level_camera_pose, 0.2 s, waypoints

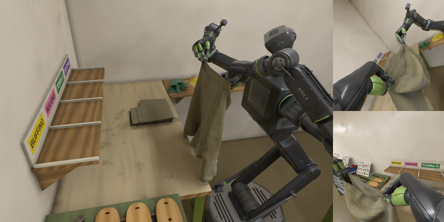R 185 373 1102, 9 67 -73, -90 -26 -35, 0, tips 14 39 126, 24 48 125, 7 52 128, -10 43 56, -22 42 51. L 248 373 804, -24 93 28, 62 37 -70, 0, tips 14 -42 124, 24 -47 125, 6 -49 125, -10 -43 56, -22 -42 51. Base. Camera 844, 0 52 85, 100 -1 0
R546593526509567427410474465000t500500500i500500500m500500500r500500500l500500500 L562593451476593528562537430000t500500500i500500500m500500500r500500500l500500500 B500500500

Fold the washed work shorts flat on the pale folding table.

R546593526509568427410474465000t506543476i493481490m496476485 L562593451475593528562537431000t506461477i492519490m498519488l501501500
